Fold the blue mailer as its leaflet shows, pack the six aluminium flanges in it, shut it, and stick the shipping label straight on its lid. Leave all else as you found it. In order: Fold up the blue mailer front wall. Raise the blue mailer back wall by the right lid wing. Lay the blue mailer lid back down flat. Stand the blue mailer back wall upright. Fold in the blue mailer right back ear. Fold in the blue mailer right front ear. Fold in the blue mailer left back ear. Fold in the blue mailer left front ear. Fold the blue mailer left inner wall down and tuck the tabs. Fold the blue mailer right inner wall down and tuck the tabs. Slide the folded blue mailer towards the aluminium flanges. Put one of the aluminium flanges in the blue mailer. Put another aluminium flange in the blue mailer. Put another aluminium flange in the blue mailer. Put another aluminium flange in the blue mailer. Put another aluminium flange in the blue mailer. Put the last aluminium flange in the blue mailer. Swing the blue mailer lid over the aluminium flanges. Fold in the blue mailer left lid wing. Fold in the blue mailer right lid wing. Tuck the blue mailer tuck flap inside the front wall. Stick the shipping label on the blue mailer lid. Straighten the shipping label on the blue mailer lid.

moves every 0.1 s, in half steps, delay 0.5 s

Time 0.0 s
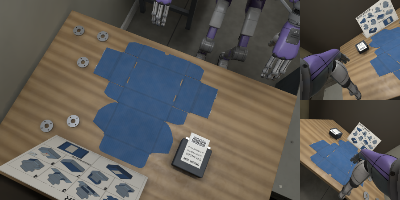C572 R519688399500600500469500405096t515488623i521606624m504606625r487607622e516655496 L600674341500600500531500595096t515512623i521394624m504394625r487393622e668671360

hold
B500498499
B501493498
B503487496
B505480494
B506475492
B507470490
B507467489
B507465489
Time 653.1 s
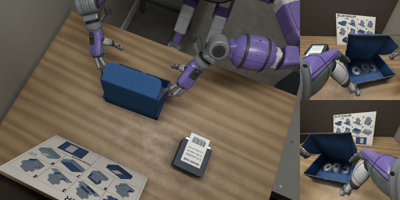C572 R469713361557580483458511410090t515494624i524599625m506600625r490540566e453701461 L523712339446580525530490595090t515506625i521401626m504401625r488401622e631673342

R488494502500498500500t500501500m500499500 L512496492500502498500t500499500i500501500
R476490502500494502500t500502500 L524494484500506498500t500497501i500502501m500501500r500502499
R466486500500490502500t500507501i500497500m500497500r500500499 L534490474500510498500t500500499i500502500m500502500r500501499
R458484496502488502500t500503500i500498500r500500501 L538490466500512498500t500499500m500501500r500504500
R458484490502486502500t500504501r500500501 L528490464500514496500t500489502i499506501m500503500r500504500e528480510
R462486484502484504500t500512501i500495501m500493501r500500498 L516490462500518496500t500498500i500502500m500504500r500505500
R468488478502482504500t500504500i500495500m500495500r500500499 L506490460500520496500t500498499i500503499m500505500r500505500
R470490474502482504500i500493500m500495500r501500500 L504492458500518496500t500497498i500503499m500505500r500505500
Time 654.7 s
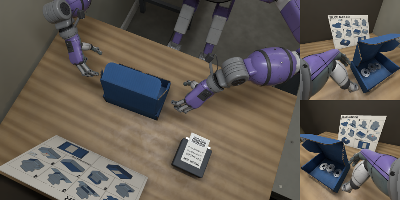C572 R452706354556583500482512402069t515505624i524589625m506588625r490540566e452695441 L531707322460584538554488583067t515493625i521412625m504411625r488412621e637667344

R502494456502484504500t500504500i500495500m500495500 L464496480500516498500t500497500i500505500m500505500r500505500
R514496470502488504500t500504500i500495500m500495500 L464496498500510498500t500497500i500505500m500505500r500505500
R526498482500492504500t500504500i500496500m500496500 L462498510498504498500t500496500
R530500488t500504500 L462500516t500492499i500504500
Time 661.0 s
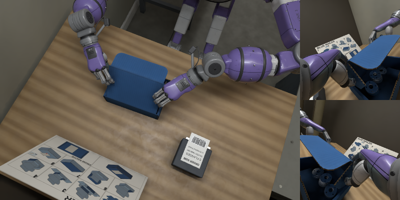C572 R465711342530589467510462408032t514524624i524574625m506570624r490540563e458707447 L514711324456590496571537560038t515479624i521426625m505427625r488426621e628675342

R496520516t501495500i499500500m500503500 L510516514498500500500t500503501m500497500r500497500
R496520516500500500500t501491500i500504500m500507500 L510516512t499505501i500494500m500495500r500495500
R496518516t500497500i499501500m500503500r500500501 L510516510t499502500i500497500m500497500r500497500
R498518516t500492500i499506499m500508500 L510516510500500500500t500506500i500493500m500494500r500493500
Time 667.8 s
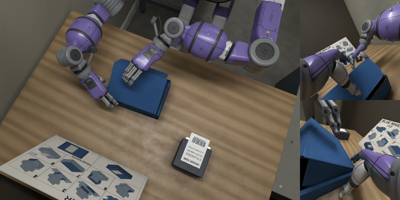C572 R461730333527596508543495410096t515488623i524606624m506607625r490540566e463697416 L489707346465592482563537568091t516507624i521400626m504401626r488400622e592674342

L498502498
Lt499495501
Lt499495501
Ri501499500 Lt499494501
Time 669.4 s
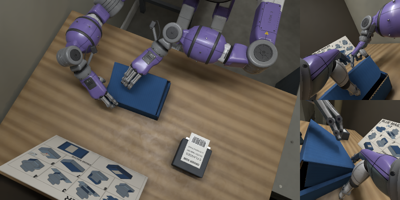C572 R461730333527596508543495410096t515488623i524606624m506607625r490540566e463697416 L488711343465592482563537568090t515506624i521400626m504401626r488400622e592676343

Ri500492503
Ri500491503 L500502498
Ri501490503
hold
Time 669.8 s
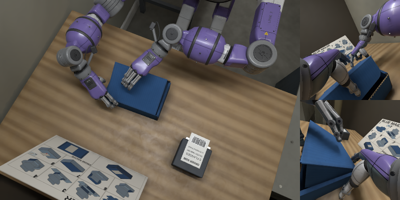C572 R461730333527596508543495410096t515488623i524606624m506607625r490540566e463697416 L488712343465592483563537568091t515506625i521400626m504401626r488400622e592676343

hold
Ri501493501
Ri501494501
hold
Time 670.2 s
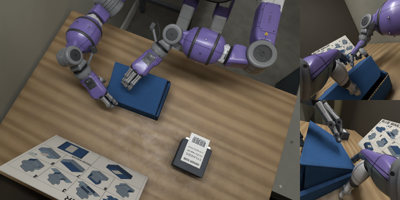C572 R461730332527596507542495410096t515488623i523603625m506607625r490540566e463697416 L488712343465592483563537568090t515506625i521400626m504401626r488400622e592677343

Ri501496501
L498504498t498495501
Ri501495501 L498508500
Ri501493502 L500510502
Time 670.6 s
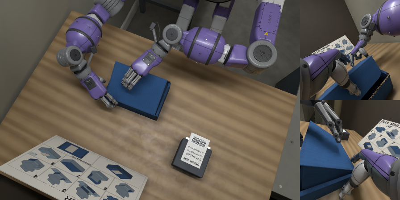C572 R461730332527596507542495410096t515488623i523600626m506607625r490540566e463697416 L488712343465592483563537568090t515506625i521400626m504401626r488400622e592677343

L500510500t499495500
L500512500
Ri501494501 L500514500t499496500
Ri502495501 L500512502
L500510500t499497501
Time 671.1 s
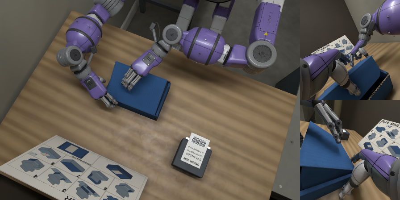C572 R461730333527596507542495410096t515488623i523600626m506607625r490540566e463697416 L488713343465592482563537568090t515505625i521400626m504401626r488400622e592677343

L500512502
L502512502e500500500
Ri501496501 L502510502t499497501
L500508500
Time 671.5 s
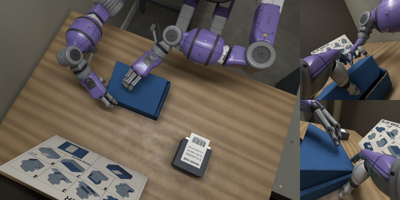C572 R461730332527596507542495410096t515488623i523599626m506607625r490540566e463697416 L488715344465592483563537568089t515505624i521400626m504401626r488400622e592679343

L500506500
Lt499498500
hold
hold
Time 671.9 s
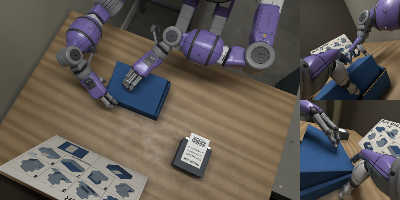C572 R461730332527596507542495410096t515488623i524599626m506607625r490540566e463697416 L488717344465592482563537568089t515505625i521400626m504401626r488400622e592680343

Lt499498500
hold
Ri501496501
L498504496504500496500t499498501
L496508494510500490500
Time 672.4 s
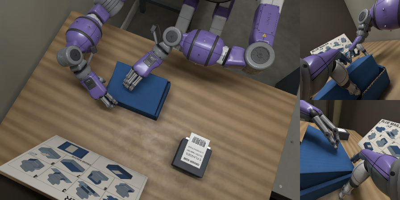C572 R461730333527596507542495410096t515488623i524600626m506607625r490540566e463697416 L488718344465592482563537568090t515505624i521400626m504401626r488400622e593680343

Ri501497501 L494510494512500488500
L496508496512500488500
L496506496512502488500
Ri500497500 L496506496512502488500t499499500i500499500m500498500r500498500
L498504498510500490500
R500502500i501498500 L500502502506500494500t499500500i500498500m500497500r500497500
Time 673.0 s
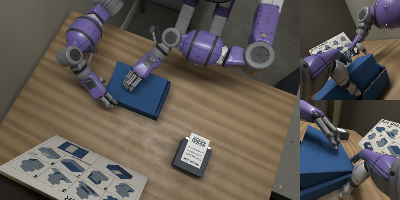C572 R461730333527596507542495410096t515488623i524600626m506607625r490540566e463697416 L488719344468594486564533570091t515506624i521400626m504401626r488400622e592679343

R498500498i501496501 L502502504504500496500i500498500
R496500496 L504504504504500496500t498500500m500498500
R496500494i500495502 L502506504504500492500t498500500i499499500m500498500r500499500
R494500492 L500508506502500488500t499502500i499498500r500498500
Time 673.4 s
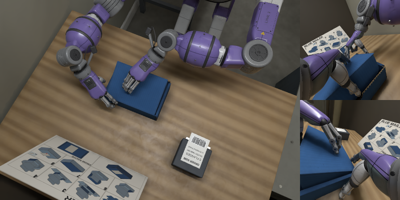C572 R461730333527596507542495410096t515488623i523600626m506607625r490540566e463697416 L488721344477597495567520572091t515507625i521400626m504401626r488400622e589677344

R494500490i500502500 L500508506502500484500t500502499m500499500
R496500488i500508498 L500510506504500484500e478484506
R496498490i500510497 L500510504506500486500t501501500
R498494492 L500510504506500490500m501502501
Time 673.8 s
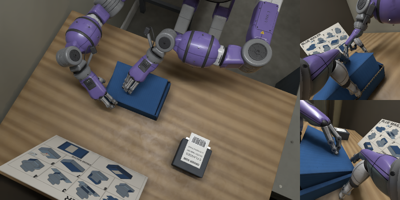C572 R460730332527596508543495410096t515488623i524598626m506607625r490540566e463696415 L488721344480598499567515573096t515508624i521397625m504397625r487397622e588676344

R498494494 L500510504506500494500
R500496496 L500510502508500494500m501503501
R500498498 L502510502508500494500
R498498498 L502510502506500494500i501500500m501504501
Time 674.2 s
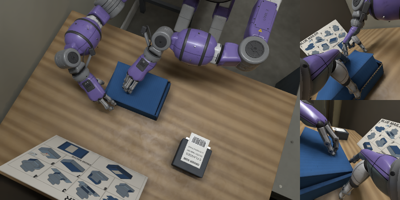C572 R459730330527596508543495410096t515488623i524600626m506607625r490540566e465694412 L489722345490599500568507573096t514510623i521395625m504394625r487395622e584673345

R498498496 L500512502506500494500
Lm500505501
L500508504504500496500m500506501
Li500498499
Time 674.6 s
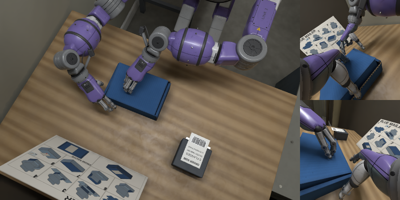C572 R459729329527596508543495410096t515488623i524605625m506607625r490540566e465693411 L489722345493600503568502574096t515510624i521396625m504393625r487395622e583673345

hold
Lm500507502
Lm500508502
hold
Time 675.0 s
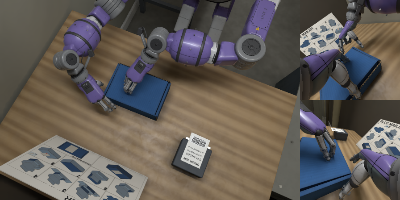C572 R459729328527596508543495410096t515488623i524605625m506607625r490540566e465692410 L489723345496600506567499574096t515511624i521398625m504393625r487395622e582673346

hold
Lm500508501
L502510502m500508501
L502512502m500509501
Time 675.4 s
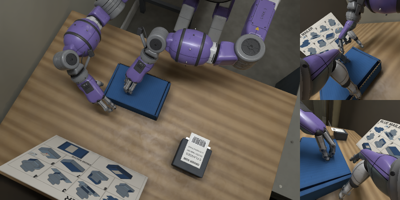C572 R459729328527596508543495410096t515488623i524605625m506607625r490540566e465692410 L489723346497600506567498574096t515511624i521400626m504393625r487395622e582673346

L502512502
L502510502m500506501
L502512504
hold
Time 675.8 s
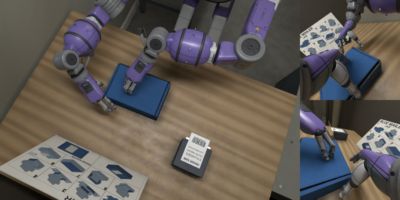C572 R459729328527596508543495410096t515488623i524605625m506607625r490540566e465692410 L489723346497600506567498574096t515511624i521400626m504394625r487395622e582673346

L502514502m500504501
hold
L502514502
Lm500503502
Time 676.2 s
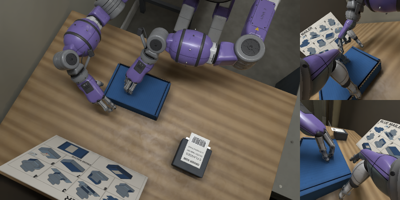C572 R459729328527596508543495410096t515488623i524605625m506607625r490540566e465692410 L489724346497600506568498574096t515511624i521400626m504398625r487395622e582673346

L502516502
Lm500502502
Lm500502501
hold
Lm500501501
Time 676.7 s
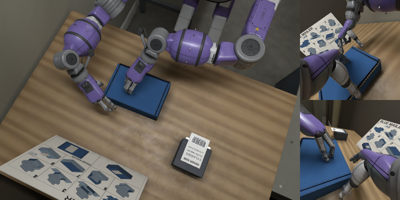C572 R459728329527596508543495410096t515488623i524605625m506607625r490540566e465692410 L489724346496600505568499574096t515511624i521400626m504398625r487395622e582674346

hold
Lm500500501
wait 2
L502512502m500499502
L502510502i500495499r500499500
L500506500m500498501
L500504500t500501500i500495499r500499500
L500500500m501497500
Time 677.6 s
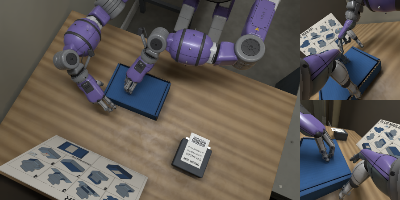C572 R459728329527596508543495410096t515488623i524605625m506607625r490540566e465692410 L489724346496600505568500574096t515511624i521400626m504397625r487395622e582674346

L500496500
L500494500m501497500r500499500
L500492500m500499499
L500494500
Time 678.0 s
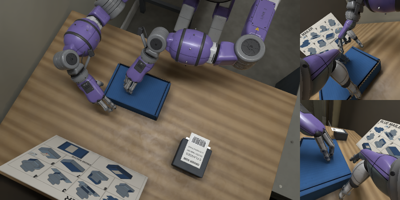C572 R459728328527596508543495410096t515488623i524605625m506607625r490540566e465692410 L489724346497600505567498574096t515511623i521395625m504396626r487394622e582673346

L498496500t500501500
L498498500m499500500
L500498500
hold
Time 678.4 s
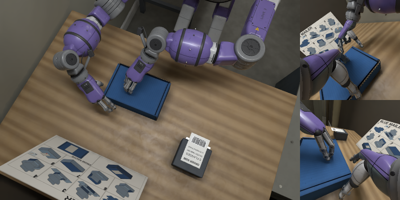C572 R459729328527596508543495410096t515488623i524605625m506607625r490540566e465692410 L489723346497600507567497574096t515511623i521396625m505393626r487393622e582673346

R500500500
hold
hold
hold
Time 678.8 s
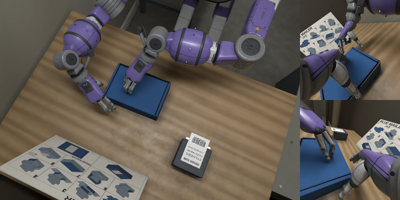C572 R459729328527596508543495410096t515488623i524605625m506607625r490540566e465692410 L489722346497600507567497574096t515512623i521396625m504393625r487393622e581672346

Li501498499m501500500r500508501
Li502498499r500539496
Lm502500500r502563470
Li502497499m502500500r503554450
Lr503527454
Lr501506475
Lr500501492
Lr500500495
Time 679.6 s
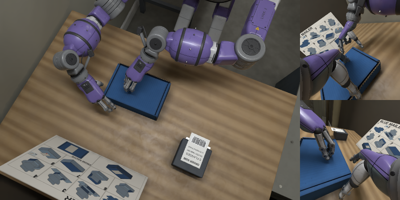C572 R459728328527596508543495410096t515488623i524605625m506607625r490540566e465692410 L489722346497600507567497574096t515512623i522398625m505393625r487419621e582672346

L500488498t500491501i500504500m500505500r500499496
L502466498i500504500
L506452496498504498500t500487501i500508500m500510500
L508448494494512496500t500487500i500505499m500512500
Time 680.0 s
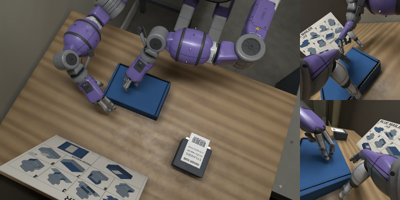C572 R459728328527596508543495410096t515488623i524605625m506607625r490540566e465692410 L489722346497600507567497574096t515512623i524397625m506393625r490461570e582672346

L512454490490520494500t500487500m500512500
L516462488486524490500t500487500i500506499m500512500e514464494
L518476488486526490500t500486500i500509499m500512500
L518484488488524490500t500488500i500510500m500512500
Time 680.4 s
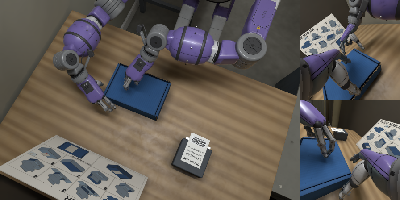C572 R459729328527596508543495410096t515488623i524605625m506607625r490540566e465692410 L489717346498600507568497574088t515504624i523404627m506398625r490460566e582671346

L518490486490518492500t500490500i500511500m500512500
L514496490492512494500t500497500i500512500m500512500
L508498494496508498500t500499500i500512500m500505500
L504500498498504500500t500498500i500505500m500504500
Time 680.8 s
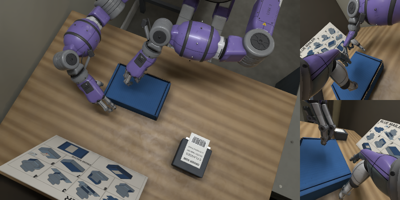C572 R459729328527596508543495410096t515488623i524605625m506607625r490540566e465692410 L492708343503600498578498563062t515488624i523411626m506413626r490460566e584664345

L502500500t500501500
Lt500494499i500502499m500505499r500500499
Lt500499500i500502500m500501500r500500501
Lt500496499i500503499m500502499r500500499
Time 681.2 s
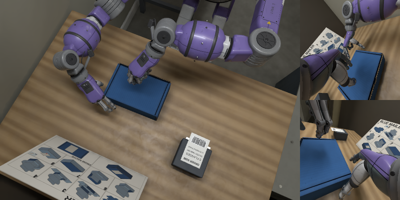C572 R459728328527596508543495410096t515488623i524605625m506607625r490540566e465692410 L496707341508599491585498553037t515478624i523425626m506428626r490460566e587661343

L502502496498502498500t500501500i500501500m500499500r500500501
L506504492496508496500m500499500
L512508486494512496500
L518512482490518494500e518516494
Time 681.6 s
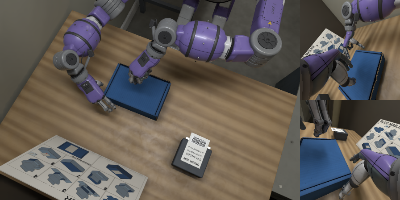C572 R459728328527596508543495410096t515488623i524605625m506607625r490540566e465692410 L496707341508599490585499552030t515476624i523430625m506432625r490460566e588661343

L522514476486524492500
L528516470482528490500e528524492
L532520466480532488500e532528492
L538522462476534486500e536530492
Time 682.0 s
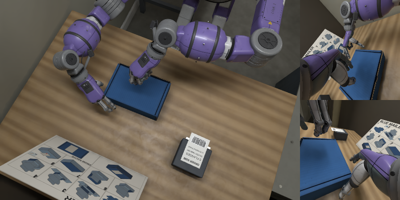C572 R459729328527596508543495410096t515488623i524605625m506607625r490540566e465692410 L497707339509599488587498549029t515475624i523431625m506431625r490460566e588661343

L542524456472538482500e542530494
L546526454470542480500e546534496
L550526450468544480500e550534498
L556530448464548476500e556536498
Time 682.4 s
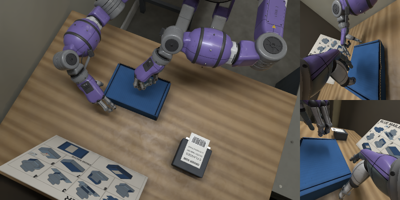C572 R459729328527596508543495410096t515488623i524605625m506607625r490540566e465692410 L503711332512595473595496530030t515476624i523431625m506431625r490460567e595667341

L556526450462548474500e556534500
L560526450460548472500e558534504
L560522450458548470500e558532508
L562522452458550468500e560530512
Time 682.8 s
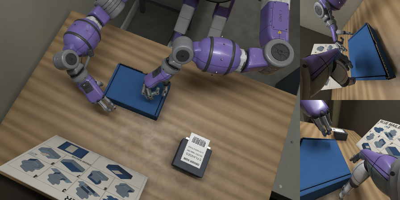C572 R459728328527596508543495410096t515488623i524605625m506607625r490540566e465692410 L512715323513587452599488505030t515476624i523431625m506431625r490460567e602671340

L564522456456550466500e562528514
L562518460456548466500e560524516
L560516466458546464500e556524518
L558512470460544462500e554520518
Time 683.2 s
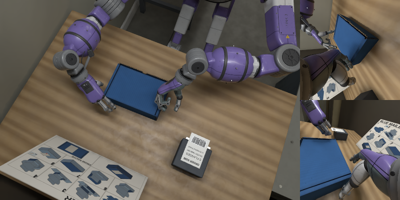C572 R459728328527596508543495410096t515488623i524605625m506607625r490540566e465692410 L524720311506567426591466477030t515476624i523431625m506431625r490460567e614679341

L556512474460542462500e552516520
L552512480462540462500e548512522
L548508484464538464500e546510522
L544508488466536466500e544508520
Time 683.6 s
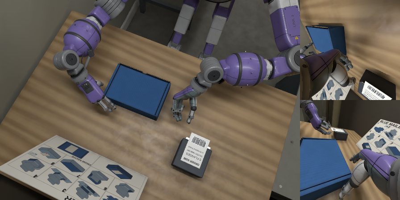C572 R459729328527596508543495410096t515488623i524605625m506607625r490540566e465692410 L537723301490541409568436463030t515476624i523431625m506431625r490460567e627685344

L538506492470532468500e538506518
L534504496474528470500e532504518
L530504498478524474500
L522504498484518480500e522502512
